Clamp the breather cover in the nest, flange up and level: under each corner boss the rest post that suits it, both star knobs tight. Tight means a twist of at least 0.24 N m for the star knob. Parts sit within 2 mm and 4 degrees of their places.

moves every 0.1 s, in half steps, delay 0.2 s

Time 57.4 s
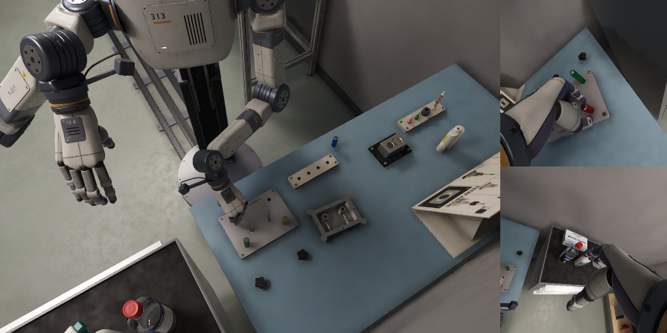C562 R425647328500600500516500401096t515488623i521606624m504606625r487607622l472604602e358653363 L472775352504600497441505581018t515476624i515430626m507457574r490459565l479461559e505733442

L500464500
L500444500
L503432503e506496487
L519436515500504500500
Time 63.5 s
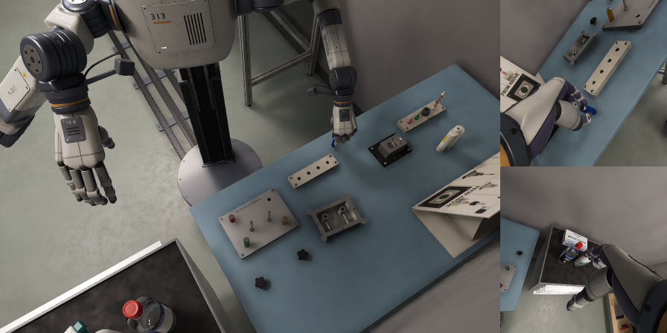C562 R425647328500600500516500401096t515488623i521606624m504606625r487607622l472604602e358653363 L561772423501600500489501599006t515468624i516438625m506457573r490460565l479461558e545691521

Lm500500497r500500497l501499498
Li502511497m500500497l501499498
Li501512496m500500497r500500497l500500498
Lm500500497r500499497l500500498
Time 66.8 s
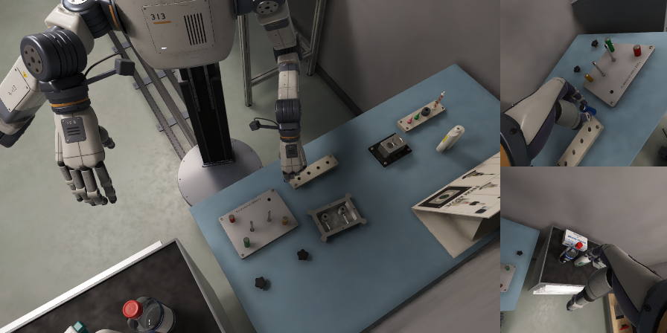C562 R425647328500600500516500401096t515488623i521606624m504606625r487607622l472604602e358653363 L514760380502600498489502599004t515466624i515439625m507455563r490458556l478458551e518731483

L453508459e497510454
L467520472
L484532486
L494532495500500500500
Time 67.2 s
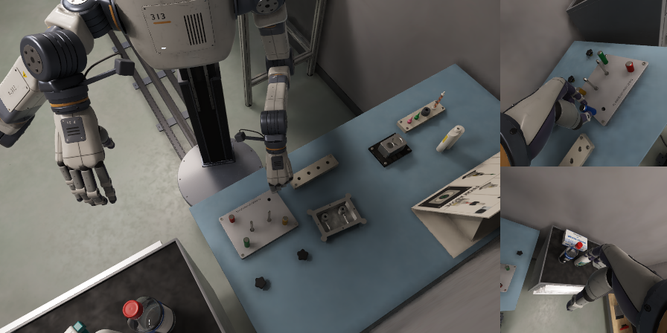C562 R425647328500600500516500401096t515488623i521606624m504606625r487607622l472604602e358653363 L504761371502600498489502599004t515466624i515439625m507455563r490458556l478458551e515733474

L498524499
hold
hold
L502500501
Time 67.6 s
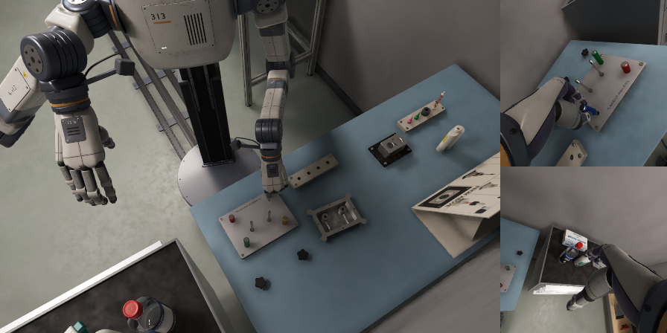C562 R425647328500600500516500401096t515488623i521606624m504606625r487607622l472604602e358653363 L502767370502600498489502599004t515466624i515439625m507455563r490458556l478458551e514733475

Lt500489496
L500500500
hold
hold
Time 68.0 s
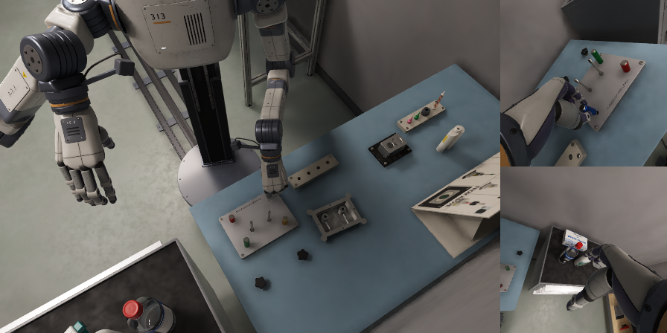C562 R425647328500600500516500401096t515488623i521606624m504606625r487607622l472604602e358653363 L502767370502600498489502599004t515466624i515439625m507455563r490458556l478458551e514733475

L499502502499500497500
L497504501
L497504501
L498504499
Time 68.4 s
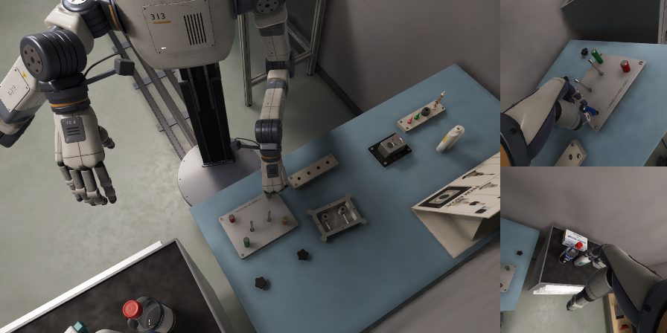C562 R425647328500600500516500401096t515488623i521606624m504606625r487607622l472604602e358653363 L502768370503600498489502599005t515466623i516439625m507455563r490458556l478458551e513733475

L500504500
L500506500
L499506502
L499506502
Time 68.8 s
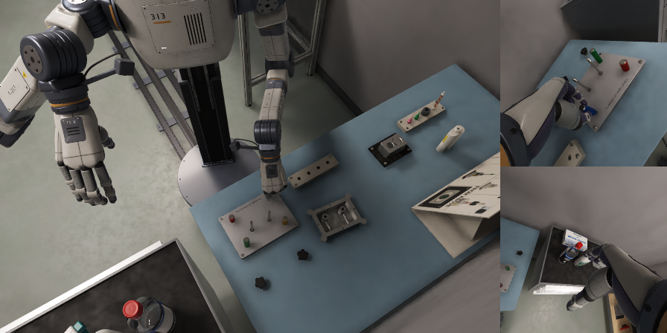C562 R425647328500600500516500401096t515488623i521606624m504606625r487607622l472604602e358653363 L502768370503600498489503599005t515466623i516439625m507455563r490458556l478458551e513733475

L500508500
L500508500
L500508500
L499508502
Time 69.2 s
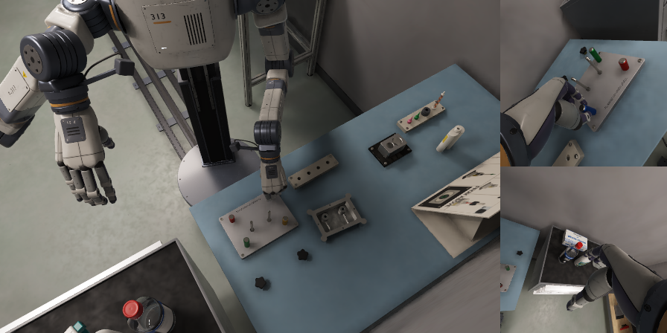C562 R425647328500600500516500401096t515488623i521606624m504606625r487607622l472604602e358653363 L502770370503600498489503599005t515466623i516439625m507455563r490458556l478458551e513733476

L499506502
hold
hold
L500502500t501494498i501506498
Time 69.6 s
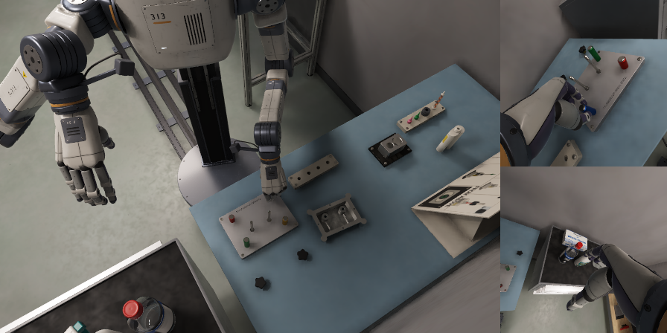C562 R425647328500600500516500401096t515488623i521606624m504606625r487607622l472604602e358653363 L502771370503600498489503599004t515466623i515439625m507455563r490458556l478458551e513733476

Lt501500500i500501500
Lt500502500i500498500
Lt500502500i500498500
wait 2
Lt500506500i500495500m500501503r500502502l500501501
Lt500507501i499494501m500501507r500501504l501502505
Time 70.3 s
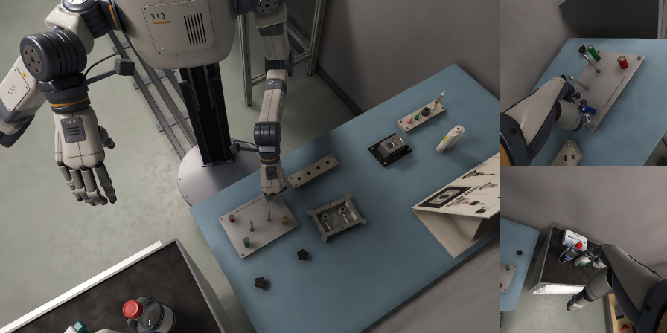C562 R425647328500600500516500401096t515488623i521606624m504606625r487607622l472604602e358653363 L502772370503600498489503599008t515469623i515436625m507455563r490458556l478458551e513733476

Lm500501509l500502503
Lr500501506l501502505
Lm500500502l500500503
Lm499500502r500501505
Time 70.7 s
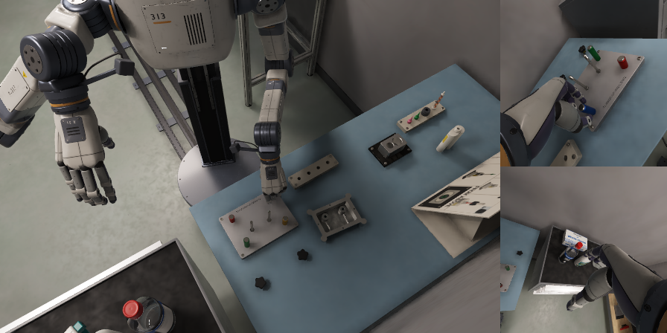C562 R425647328500600500516500401096t515488623i521606624m504606625r487607622l472604602e358653363 L502771370503600498489503599017t514475624i515430626m507457570r490459560l478460555e513733476

Lm499500502r500500502l500500502
Lr500500502
hold
L500492500m500499501l500500501
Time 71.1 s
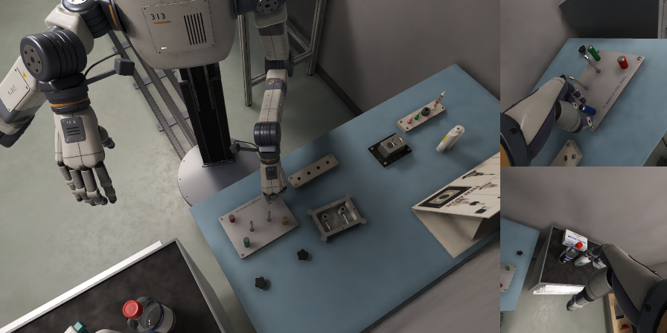C562 R425647328500600500516500401096t515488623i521606624m504606625r487607622l472604602e358653363 L502771370503600498489503599018t514476624i515430626m506457573r490460565l478460558e513733476

L500478500
L503462499
L503448499l501501500
L511442496
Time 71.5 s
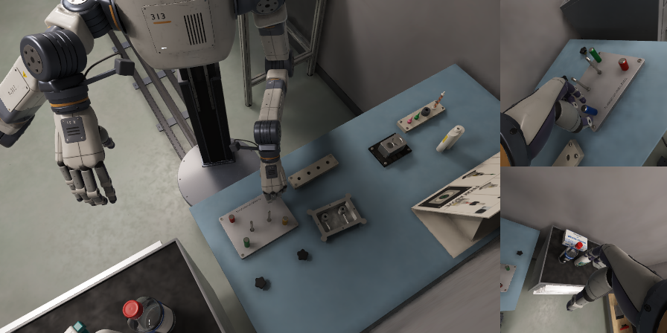C562 R425647328500600500516500401096t515488623i521606624m504606625r487607622l472604602e358653363 L502767370504600498489503599018t514476624i515430626m506456574r490460566l478460559e513733475

L526448490500496500500
L544464485500492500500t500503500i500498500
L555482481501490503500
L561494482502490501500t500507500i500494500
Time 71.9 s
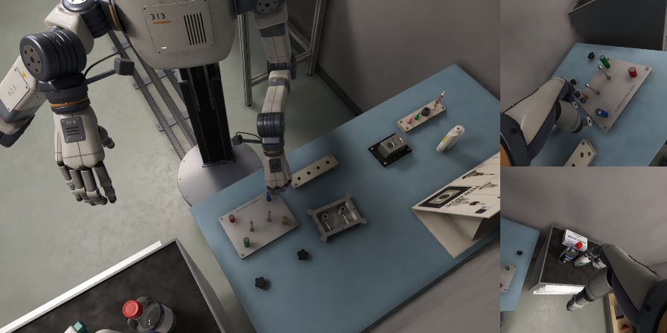C562 R425647328500600500516500401096t515488623i521606624m504606625r487607622l472604602e358653363 L507757368503600498486503599018t514476624i515430626m506456574r490460566l479461559e516734471

L562500480500490500500t501505500
L564502481500490500500t501507500i500493500
L562500480500490500500
L562500480500490500500t500508500i500493499
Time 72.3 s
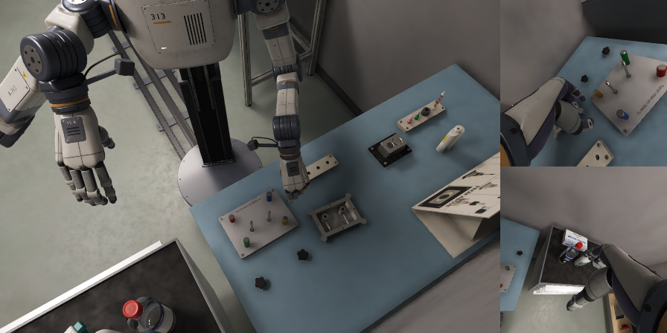C562 R425647328500600500516500401096t515488623i521606624m504606625r487607622l472604602e358653363 L520756364503600498479502598028t515483624i515423626m506456574r490460566l479461559e521733467

L561500482501490503500
L564498481501490503500t500508500i500493500
L564498481500490500500i500495500
L561500482500490500500t500507500i500493500
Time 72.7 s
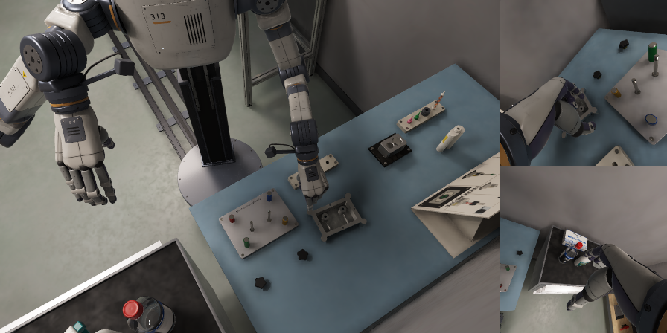C562 R425647328500600500516500401096t515488623i521606624m504606625r487607622l472604602e358653363 L533756360501600499472501596040t515491624i515416625m506456574r490460566l479461559e526732463

L561500482500490500500
L562500480500490500500t500507500i500493500
L562502480500490500500i500495500
L554514483500492500500t500507500i500493500
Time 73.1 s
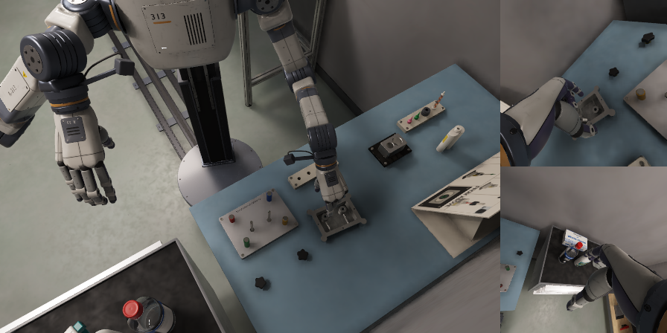C562 R425647328500600500516500401096t515488623i521606624m504606625r487607622l472604602e358653363 L546756356501600500465501594051t515498624i515409625m506456574r490460566l479461559e530730458

L542534486500494500500t500505500
L526546490500496500500t500507500i500493500
L511548496
L503540499t500507499i500494499
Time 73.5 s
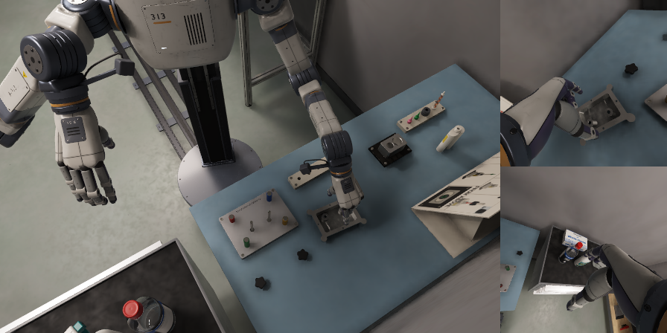C562 R425647328500600500516500401096t515488623i521606624m504606625r487607622l472604602e358653363 L555762353501600500461500592063t515506624i515401625m506456574r490460566l479461559e532729455

L499532502
L499518502
hold
L500502500
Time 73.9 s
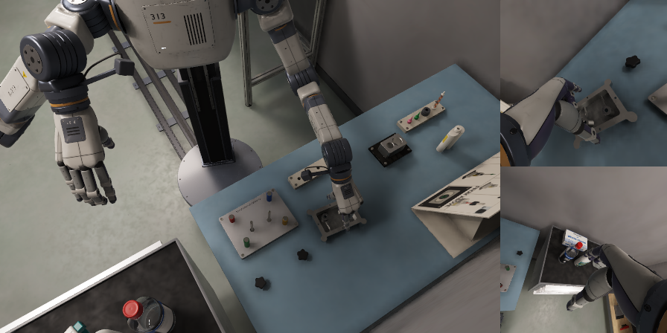C562 R425647328500600500516500401096t515488623i521606624m504606625r487607622l472604602e358653363 L556769353501600500461500592071t515512623i515396624m506456574r490460566l479461559e531730456

hold
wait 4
Li501498499m500500501
Li503498499m500499511
Li506498500m499491532
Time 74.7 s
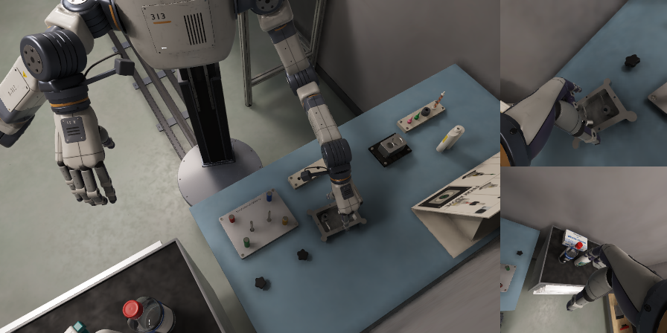C562 R425647328500600500516500401096t515488623i521606624m504606625r487607622l472604602e358653363 L556769353501600500461501592071t515512623i515397624m506456574r490460566l479461559e531730456

Li507496499m499463547
Li506496499m500441538
Lm501454518
Lm501472502
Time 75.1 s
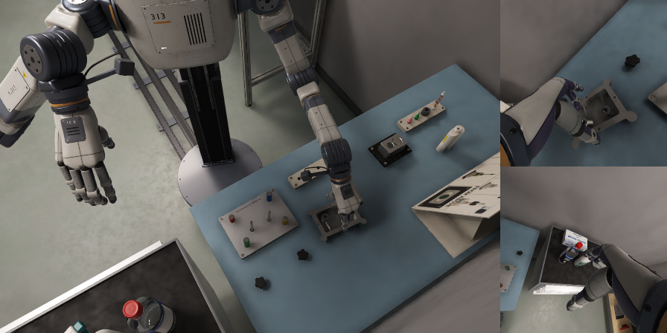C562 R425647328500600500516500401096t515488623i521606624m504606625r487607622l472604602e358653363 L556769353501600500461501592087t515512623i522396625m505424623r490460566l479461559e531730456

Lm501488499
hold
hold
hold
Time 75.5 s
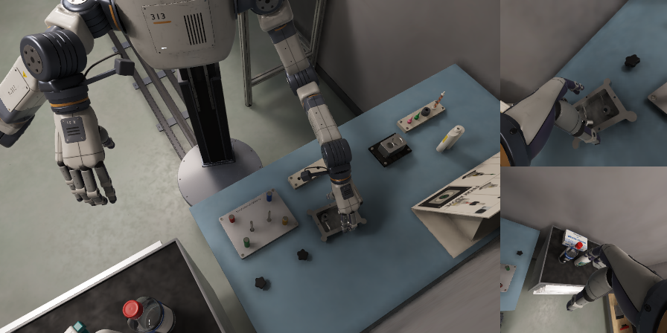C562 R425647328500600500516500401096t515488623i521606624m504606625r487607622l472604602e358653363 L556769353501600500461501592096t515512623i524395624m506394625r490460566l479461559e531730456

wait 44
L500508500
L500516500
L498520499
L500522500
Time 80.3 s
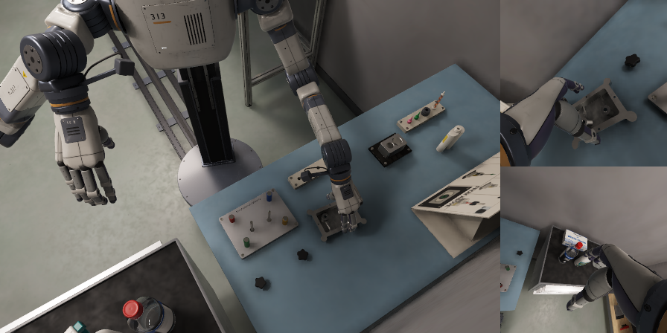C562 R425647328500600500516500401096t515488623i521606624m504606625r487607622l472604602e358653363 L556771353501600500461500592096t515512623i524395624m506394625r490460566l479461559e530730456

L500522500
L500520500
L500514500
L500512500
